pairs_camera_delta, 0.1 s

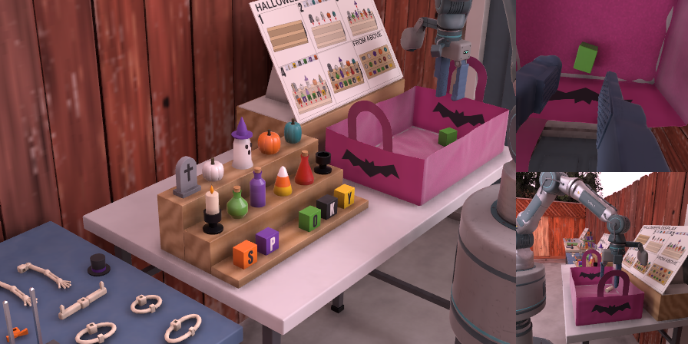R 493 -213 2086, 0 90 43, -59 -35 73, 41. Base. Camera 861, -1 -90 -43

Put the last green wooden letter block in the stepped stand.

position x=+2 y=+45 z=+23 rotation rx=+0.5 ry=+0.3 rz=-0.2 | base forward=+0 left=+0 turn_left=+0.0
